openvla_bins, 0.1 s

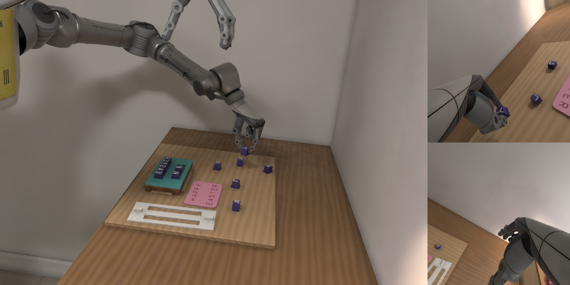R -34 -208 913, -9 94 33, 96 17 -22, 104, tips 9 -10 133, 25 112 135, 7 113 135, -11 113 131. L 101 17 1435, -8 94 33, -87 -23 43, 7, tips 16 -34 134, 17 -65 135, 7 -48 68, -11 -47 60. Base. Camera 1431, 9 -94 -33

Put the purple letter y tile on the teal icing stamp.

128 128 128 128 128 128 255 128 128 128 128 128 128 128 128 128 128 128 128 120 126 127 129 115 124 0 128 128 128 128 128 128 128 128 128 128 128 128 128 128 128
